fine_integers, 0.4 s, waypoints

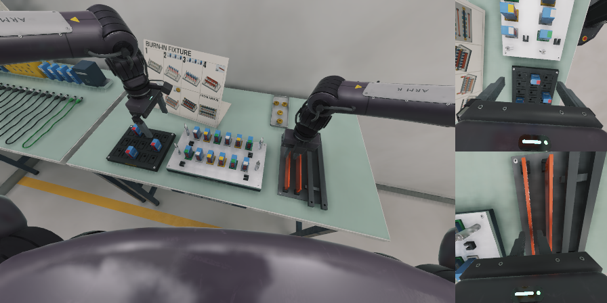R 474 -218 63, 0 0 -100, -17 -99 0, 24. L 508 284 178, 0 -1 -100, -99 16 0, 110. Base. Camera 126 5 603, 54 4 -84, 7 -100 0
47361,-21836,6332,31299,-2645,-11,2410,50791,28379,17769,20321,-23857,35,10969,0,0,0

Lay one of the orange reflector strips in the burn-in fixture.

47321,-21987,4510,31322,-2509,108,2410,50809,28375,17768,20321,-23859,33,10969,1,0,0
